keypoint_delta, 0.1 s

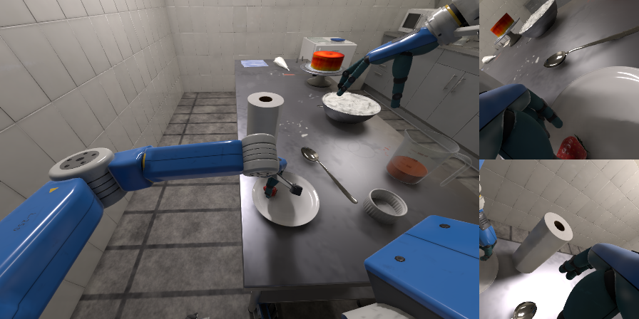R 307 175 412, 0 100 0, -78 0 62, 96, tips 15 -12 123, 21 106 124, 4 106 125. L 101 419 334, 0 100 0, -49 0 -87, 35, tips 15 -12 125, 15 -80 125, 6 -44 74. Base. Camera 1298, 0 68 73, 100 0 0

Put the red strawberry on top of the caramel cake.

R500500500 L500511500508501516491501485t500485498i501517497m500500498
